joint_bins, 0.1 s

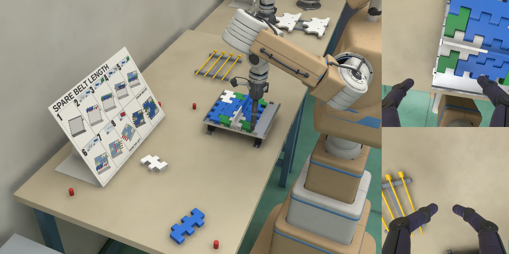R joints 122 30 -129 89 -68 27 -25, 441 -308 1002, 0 0 -100, -98 18 0, 24, tips 0 -21 146, 0 20 146. L joints 120 19 -115 128 -60 11 -55, 297 154 974, 1 -3 -100, 31 -95 4, 108, tips 0 62 146, 0 -62 146. Torso joints 524. Base. Camera -63 1286 1830, 37 -70 -61, -88 -47 0

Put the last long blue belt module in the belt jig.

128 128 128 128 128 128 128 49 128 128 128 128 128 128 130 137 125 132 128 126 137 219 128 128 128 128 128 128 128 128 128 128
